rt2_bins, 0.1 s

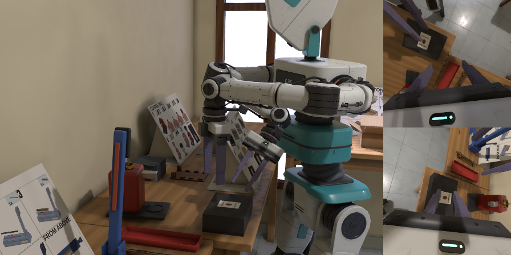R 369 122 937, 61 19 -77, 74 -47 47, 40. L 490 199 1007, -1 0 -100, 0 100 0, 95. Base. Camera 935 1407 1457, -29 -93 -23, -96 30 1

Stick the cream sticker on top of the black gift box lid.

0 127 121 141 123 146 125 96 128 128 128 128 128 128 66 128 128 128
